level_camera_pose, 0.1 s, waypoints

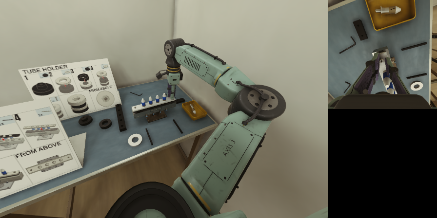R 46 372 516, 0 100 0, 12 0 -99, 15. Base. Head -16 43. Camera 494, 0 68 73, 100 0 0
R511593379500600500512500401015 B500500500 E500500

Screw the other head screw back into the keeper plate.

R512593379501600501561500420014 B499500500 E503497
